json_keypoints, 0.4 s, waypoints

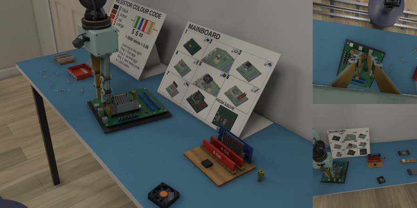R 526 -231 90, 0 1 -100, 2 100 1, 22. Camera 75 -1125 632, 52 68 -51, 79 -61 0
{"arm": {"points": [525.8, -231.9, 210.0, 525.5, -252.1, 89.9, 526.2, -210.0, 90.2]}}

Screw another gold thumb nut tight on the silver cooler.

{"arm": {"points": [526.1, -231.8, 210.0, 533.9, -250.5, 89.9, 517.5, -211.8, 90.2]}}
